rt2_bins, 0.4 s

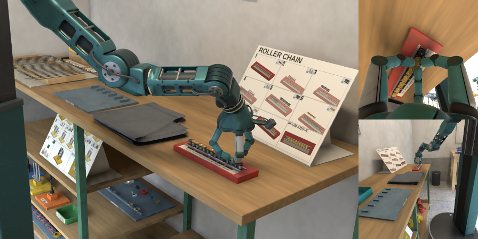R 241 -549 37, 0 0 -100, -92 39 0, 15, tips 0 -17 136, 13 8 136, -13 8 136. Base. Camera -834 -966 551, 83 45 -33, 49 -87 3

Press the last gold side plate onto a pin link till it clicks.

0 128 128 126 128 128 128 235 128 128 128 128 127 128 128 128 128 128 128 128
